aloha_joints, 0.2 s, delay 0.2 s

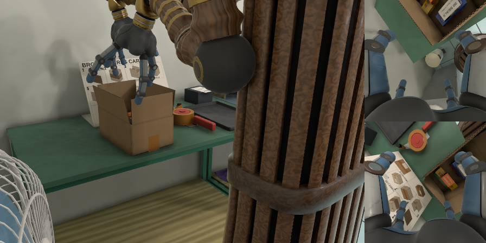R joints 1 40 -42 71 15 -116 -58, 706 -58 1089, -8 -29 -95, -7 96 -28, 189, tips 0 -105 179, 104 0 179, 0 104 179, -104 0 179. L joints 5 -22 -27 135 -28 -96 102, 434 156 1087, 37 20 -91, 6 -98 -20, 190, tips 0 105 179, 105 0 179, 0 -105 179, -105 0 179. Torso joints 658. Base. Camera -439 622 1296, 73 -59 -33, -63 -78 1
[0.095, -0.382, -0.474, 2.356, -0.491, -1.678, 1.777, 0.97, 0.000, 0.105, 0.179, 0.105, 0.000, 0.179, 0.000, -0.105, 0.179, -0.105, 0.000, 0.179, 0.026, 0.701, -0.735, 1.238, 0.263, -2.016, -1.008, 0.97, 0.000, -0.105, 0.179, 0.104, 0.000, 0.179, 0.000, 0.104, 0.179, -0.104, 0.000, 0.179, 0.658, 0.000, 0.000, 0.000]

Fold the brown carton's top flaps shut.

[0.094, -0.384, -0.474, 2.359, -0.491, -1.678, 1.777, 0.97, 0.000, 0.105, 0.179, 0.105, 0.000, 0.179, 0.000, -0.104, 0.179, -0.105, 0.000, 0.178, -0.022, 0.870, -0.769, 0.955, 0.243, -1.989, -1.115, 0.97, 0.000, -0.105, 0.179, 0.105, 0.000, 0.179, 0.000, 0.105, 0.179, -0.104, 0.000, 0.179, 0.658, 0.000, 0.000, 0.000]
